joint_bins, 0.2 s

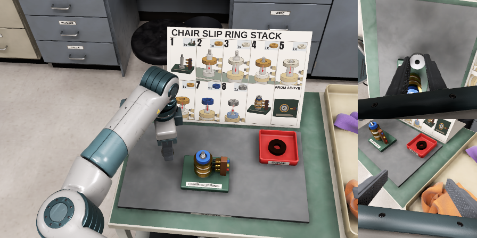R joints 59 23 -43 113 -115 82 25, 637 28 191, 34 66 -67, 75 -62 -23, 128. L joints 83 62 -72 80 -96 100 133, 630 541 120, 0 0 -100, 90 44 0, 30. Torso joints 687. Camera 72 284 1013, 58 23 -78, 31 -95 -5

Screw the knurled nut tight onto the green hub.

128 128 128 128 128 128 128 255 132 120 131 136 130 135 169 39 128
